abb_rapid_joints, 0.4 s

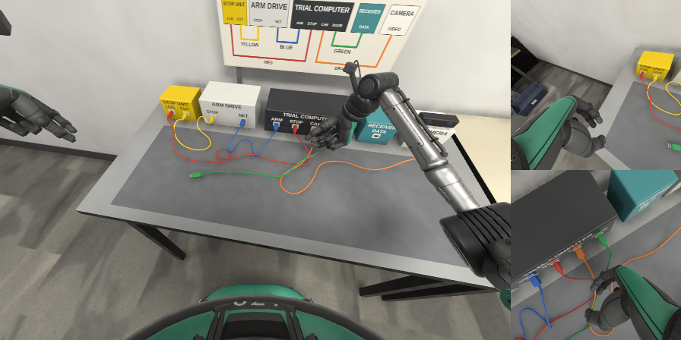R joints 42 33 -28 88 53 -95 104, 549 -178 95, -1 76 -65, 25 -63 -74, 32, tips 15 23 124, 24 70 126, 6 70 125, -10 40 66, -22 39 59. L joints 51 101 -43 123 78 -70 80, 424 400 239, 3 -32 -95, -69 -69 21, 20, tips 15 -29 124, 24 -64 126, 6 -64 125, -10 -40 66, -21 -39 60. Torso joints 281. Base. Head 0 49. Camera 115 0 526, 59 0 -81, 0 -100 0
T_ROB_R: MoveAbsJ [42.2,33.0,-27.8,87.8,53.5,-94.9,103.9], vmax, fine, tool0;
T_ROB_R: g_MoveTo 32.1;
T_ROB_R: Set_thumb [14.6,23.1,124.5];
T_ROB_R: Set_index [23.8,70.1,125.7];
T_ROB_R: Set_middle [6.5,70.3,125.3];
T_ROB_R: Set_ring [-9.7,39.7,66.0];
T_ROB_R: Set_little [-21.7,39.3,59.1];
T_ROB_L: MoveAbsJ [51.2,101.0,-42.8,122.6,77.9,-69.7,80.1], vmax, fine, tool0;
T_ROB_L: g_MoveTo 19.8;
T_ROB_L: Set_thumb [14.7,-29.4,124.4];
T_ROB_L: Set_index [23.9,-63.9,125.6];
T_ROB_L: Set_middle [6.0,-64.3,125.1];
T_ROB_L: Set_ring [-9.9,-40.0,65.9];
T_ROB_L: Set_little [-21.5,-39.3,59.8];
Set_torso [281.0];
Set_base [0.0,0.0,0.0];
Set_head [0.0,48.6];

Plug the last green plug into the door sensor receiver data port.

T_ROB_R: MoveAbsJ [50.5,25.5,-44.9,91.5,43.1,-96.5,94.5], vmax, fine, tool0;
T_ROB_R: g_MoveTo 32.6;
T_ROB_R: Set_thumb [14.7,23.0,124.5];
T_ROB_R: Set_middle [6.5,70.9,125.5];
T_ROB_R: Set_ring [-9.8,39.6,66.0];
T_ROB_R: Set_little [-21.2,39.3,58.6];
T_ROB_L: MoveAbsJ [51.2,101.0,-42.8,122.7,77.9,-69.6,80.1], vmax, fine, tool0;
T_ROB_L: g_MoveTo 20.3;
T_ROB_L: Set_thumb [15.1,-29.1,124.9];
T_ROB_L: Set_index [23.9,-63.9,125.7];
T_ROB_L: Set_middle [6.0,-64.3,125.5];
T_ROB_L: Set_ring [-9.9,-39.9,65.8];
T_ROB_L: Set_little [-21.3,-39.4,59.9];
Set_base [-0.2,-0.1,0.0];
Set_head [-0.1,48.5];
